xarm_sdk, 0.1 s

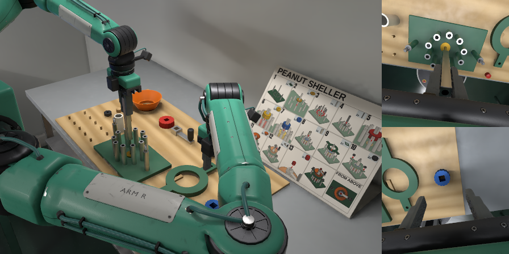R 483 -382 150, 0 0 -100, -17 -98 0, 70. L 490 -33 193, 0 0 -100, -17 -99 0, 16. Camera -71 -777 723, 63 55 -54, 66 -75 1
right.set_servo_cartesian([483.3, -381.7, 149.7, -179.8, 0.2, -10.1])
right.set_gripper_position(541)
left.set_servo_cartesian([489.7, -32.9, 192.6, 179.9, 0.0, -9.8])
left.set_gripper_position(123)

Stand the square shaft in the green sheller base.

right.set_servo_cartesian([483.3, -381.5, 149.8, -179.9, 0.2, -10.1])
left.set_servo_cartesian([489.1, -33.4, 187.9, 179.9, 0.0, -9.8])
left.set_gripper_position(78)
